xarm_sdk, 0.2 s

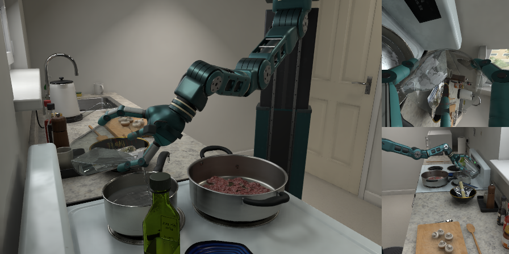R 688 -351 1101, 10 -91 -41, -56 -39 73, 110, tips 0 -64 153, 54 31 153, -54 31 153. Camera 1253 7 1312, -92 -30 -26, -31 95 0
arm.set_servo_cartesian([687.8, -351.2, 1100.6, 118.9, -33.0, -10.5])
arm.set_gripper_position(633)
arm.move_thumb(0.0, -64.5, 152.9)
arm.move_index(54.2, 31.3, 153.1)
arm.move_middle(-54.4, 31.4, 153.2)

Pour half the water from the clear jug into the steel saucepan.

arm.set_servo_cartesian([687.2, -350.7, 1102.2, 118.4, -33.1, -10.2])
arm.set_gripper_position(549)
arm.move_thumb(0.0, -35.9, 152.1)
arm.move_index(16.2, 1.3, 144.1)
arm.move_middle(-17.4, 2.4, 145.2)
